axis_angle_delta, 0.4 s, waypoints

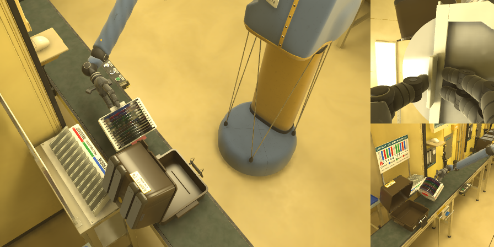R 859 -370 229, 19 98 -6, 0 -6 -100, 13, tips 0 -13 177, 15 23 177, -15 23 177. Base. Camera 1495 619 1811, -41 -36 -84, -68 74 2

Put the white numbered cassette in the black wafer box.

position: -7.1 8.1 9.6; rotation: 0.97 -0.25 0.06 1.3; gripper: 0.0; thumb: 0.0 2.5 -1.4; index: 0.0 -1.6 -0.4; middle: 0.0 -1.6 -0.4
